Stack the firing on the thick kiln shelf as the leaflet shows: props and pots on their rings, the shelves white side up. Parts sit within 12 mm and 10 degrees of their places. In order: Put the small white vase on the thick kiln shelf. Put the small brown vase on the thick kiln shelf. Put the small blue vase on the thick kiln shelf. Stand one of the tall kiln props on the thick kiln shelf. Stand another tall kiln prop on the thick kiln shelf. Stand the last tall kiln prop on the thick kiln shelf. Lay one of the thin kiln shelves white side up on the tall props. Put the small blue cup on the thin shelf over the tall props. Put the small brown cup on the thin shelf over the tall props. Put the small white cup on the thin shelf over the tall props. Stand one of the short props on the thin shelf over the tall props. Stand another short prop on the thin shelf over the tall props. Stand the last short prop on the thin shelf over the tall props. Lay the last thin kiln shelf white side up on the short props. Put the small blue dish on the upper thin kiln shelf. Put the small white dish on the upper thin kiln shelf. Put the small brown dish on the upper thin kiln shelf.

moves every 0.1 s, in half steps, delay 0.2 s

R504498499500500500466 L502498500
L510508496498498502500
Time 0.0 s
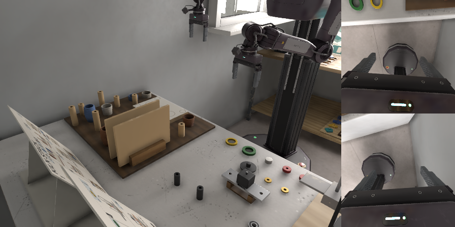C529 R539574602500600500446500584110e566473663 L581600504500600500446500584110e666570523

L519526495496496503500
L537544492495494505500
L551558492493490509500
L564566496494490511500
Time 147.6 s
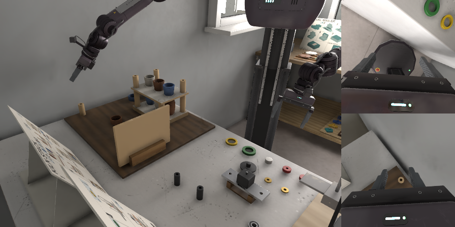C529 R386599521436576490485500599053e490507556 L621631470474596489411480540110e715548508

R504496501
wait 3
R502506502e499504492 L502508500e498508500
R502520502e499518492 L502522500e498522500
R504532499e499534494 L502536500e498536500
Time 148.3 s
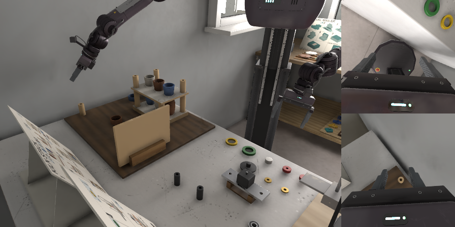C529 R386598522436576490485500599053e490507556 L621631470474596489411480540110e715548508

R504544499e499544492 L502546502e498544498
R502546500e499548492 L502548502e498546498
R502542502e499548496 L502544500e498544498
R502536502e500542498 L502538500e498542500
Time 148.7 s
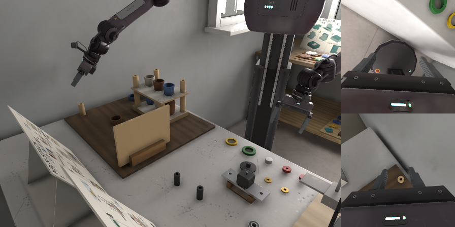C529 R386606522436576490485500599053e489513555 L621639470474596489411480540110e714555508

R502536502e499542496 L502538502e498542500
R504536499e499542496 L502540502e498542500
R504538501e499542496 L502540500e498542498
R502536502e500542498 L502538500e498542498
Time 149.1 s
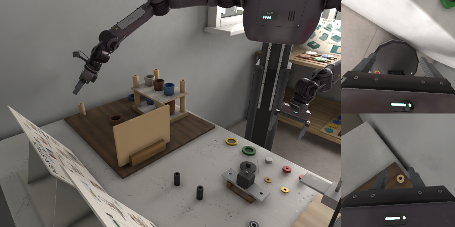C529 R386616522436576490485500599053e489523555 L621649470474596489411480540110e714564508

R502532502e500540500 L502534502e500540500
R502520502e501532504 L502522502e502534502
hold
hold
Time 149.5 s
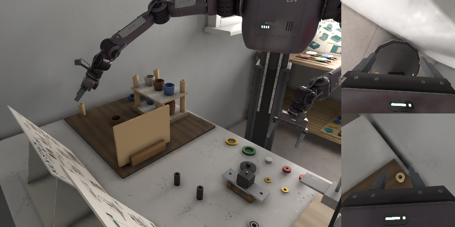C529 R386625522436576490485500599053e489531555 L621658470474596489411480540110e714573508

hold
hold
hold
R503512504
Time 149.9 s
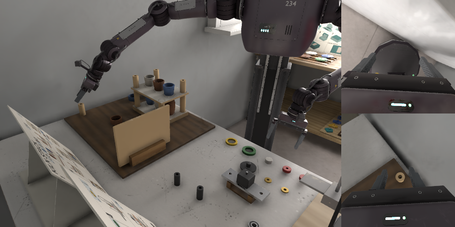C529 R386626522436576490485500599053e489533556 L621659470474596489411480540110e715575508

R501528508
R501542506
R501550504
R500546502
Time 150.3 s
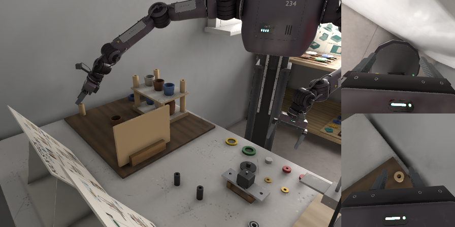C529 R386630523436576490485500599053e489535554 L621659470474596489411480540110e714575508

R502536502500502500500
R504522501
R506514501
hold
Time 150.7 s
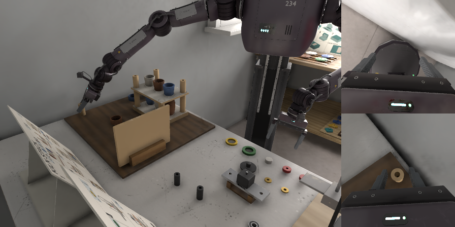C529 R386640523436577491486500599053e490543547 L621659470474596489411480540110e714575508

hold
hold
R502496502500500500469
hold
hold
